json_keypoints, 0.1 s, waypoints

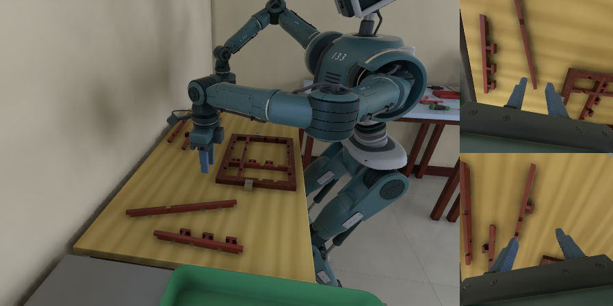R 466 -334 128, 0 0 -100, -95 -32 0, 70. L 513 253 146, 0 0 -100, -28 -96 0, 35. Base. Camera 471 886 548, -3 -86 -50, -100 3 0
{"right": {"points": [466.3, -334.4, 248.4, 508.4, -320.3, 128.2, 423.4, -348.5, 128.5]}, "left": {"points": [513.6, 253.7, 265.7, 505.6, 227.0, 145.8, 521.2, 279.7, 145.6]}, "base": [0.0, 0.0, 0.000]}

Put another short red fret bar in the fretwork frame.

{"right": {"points": [476.0, -344.7, 228.4, 517.7, -337.3, 108.2, 433.5, -352.0, 108.5]}, "left": {"points": [528.7, 258.3, 260.7, 522.8, 231.1, 140.8, 534.2, 284.8, 140.6]}, "base": [0.1, 0.0, 0.000]}
